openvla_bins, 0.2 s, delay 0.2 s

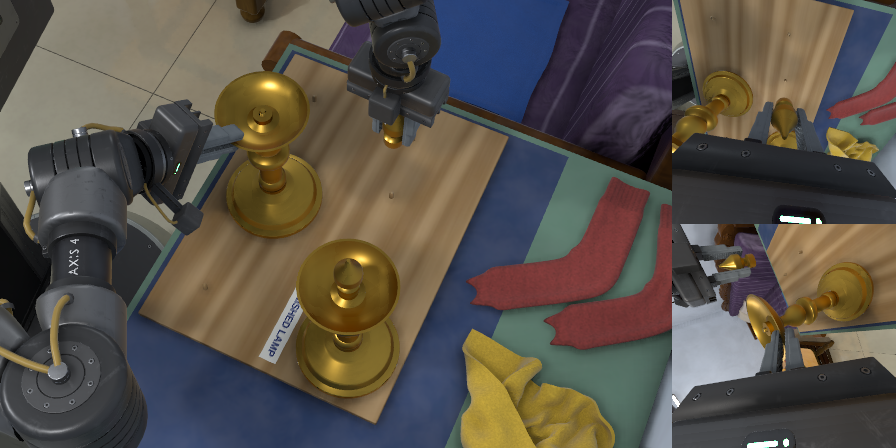R -128 -102 1143, 60 -24 76, -40 74 55, 6. L 73 -119 1188, 1 44 90, 88 43 -22, 31. Camera 1983, -1 -45 -90

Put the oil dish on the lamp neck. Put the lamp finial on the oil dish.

128 129 130 128 128 128 0 128 128 128 128 128 128 0
